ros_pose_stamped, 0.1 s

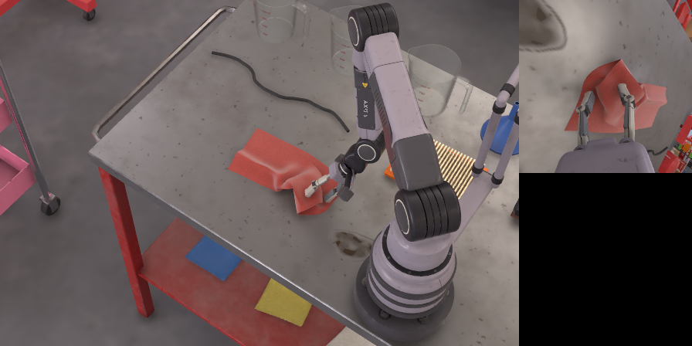R 276 -99 29, 38 32 -87, 68 54 50, 40. Camera -248 838 1656, 34 -46 -82, -81 -59 -1
pose: {position: {x: 0.2764, y: -0.0989, z: 0.0290}, orientation: {x: 0.416, y: 0.872, z: 0.234, w: 0.105}}
gripper: {position: 0.0403}

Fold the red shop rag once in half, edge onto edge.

pose: {position: {x: 0.2777, y: -0.0982, z: 0.0295}, orientation: {x: 0.416, y: 0.872, z: 0.235, w: 0.105}}
gripper: {position: 0.0374}
